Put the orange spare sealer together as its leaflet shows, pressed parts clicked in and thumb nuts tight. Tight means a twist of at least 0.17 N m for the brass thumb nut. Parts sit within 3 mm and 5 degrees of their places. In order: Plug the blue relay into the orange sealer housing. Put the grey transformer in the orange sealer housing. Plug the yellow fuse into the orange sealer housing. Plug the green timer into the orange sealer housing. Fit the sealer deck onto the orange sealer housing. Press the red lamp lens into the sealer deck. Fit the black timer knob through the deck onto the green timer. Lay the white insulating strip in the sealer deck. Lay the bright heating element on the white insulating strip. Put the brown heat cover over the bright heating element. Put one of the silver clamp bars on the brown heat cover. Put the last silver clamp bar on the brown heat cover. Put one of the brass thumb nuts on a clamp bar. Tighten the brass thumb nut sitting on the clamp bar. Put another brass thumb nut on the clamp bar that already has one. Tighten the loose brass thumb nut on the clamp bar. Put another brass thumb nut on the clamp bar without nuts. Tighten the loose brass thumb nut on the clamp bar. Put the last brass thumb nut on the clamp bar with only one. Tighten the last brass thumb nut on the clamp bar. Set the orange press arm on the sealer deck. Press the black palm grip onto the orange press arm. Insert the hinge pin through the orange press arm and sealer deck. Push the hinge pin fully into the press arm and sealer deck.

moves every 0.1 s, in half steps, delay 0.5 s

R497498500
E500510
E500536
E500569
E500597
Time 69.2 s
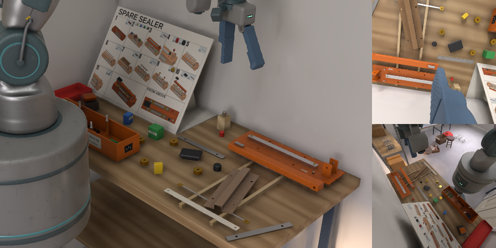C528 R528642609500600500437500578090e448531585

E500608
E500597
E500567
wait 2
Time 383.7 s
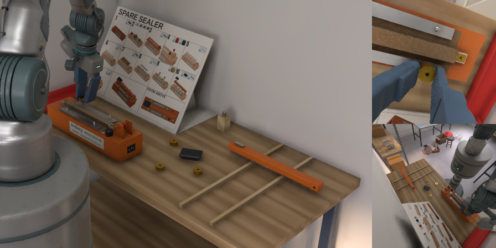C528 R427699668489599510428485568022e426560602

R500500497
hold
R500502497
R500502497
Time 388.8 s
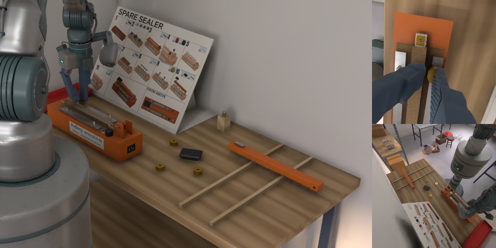C528 R428698664500600500588500548014e422560603

R499502496500500502500
hold
hold
R499498496
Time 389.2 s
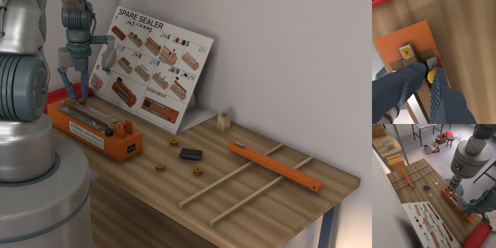C528 R428698664500600500599500517014e422560603

R499492496500494500500
R499490496500470500500
R501492496500440500500
R502496494500414500500
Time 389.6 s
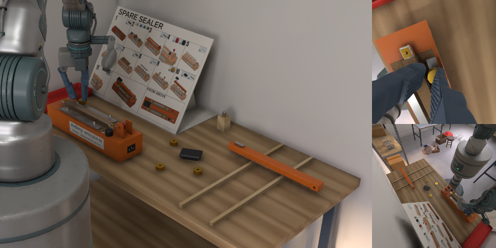C528 R428698664500600500599500517014e422560603

R503496493502398501500
R504496493502392501500
R504496496501390499500
R504498495502390499500
R503498496500390500500
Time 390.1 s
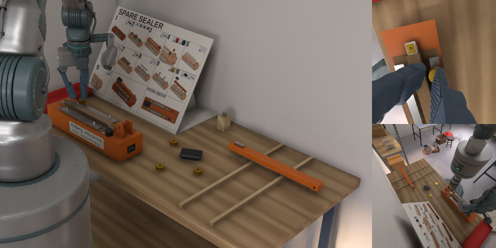C528 R427697664500600500590500544014e422560603

R503496497500390500500
R504496500500390500500
R502496498500392500500
R503498499500392500500
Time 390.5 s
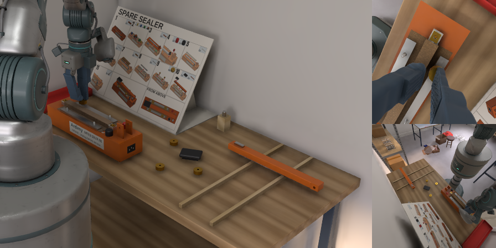C528 R428697663500600500542500591014e423559602

R503498499502390501500
R501498501501390501500
R501496502500392500500
R501496502500398500500
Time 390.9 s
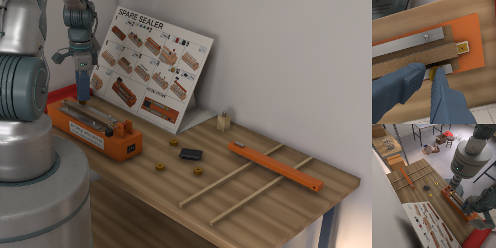C528 R429697663500600500456500590014e423559602

R500498500500434500500
R500498498500474500500
hold
hold
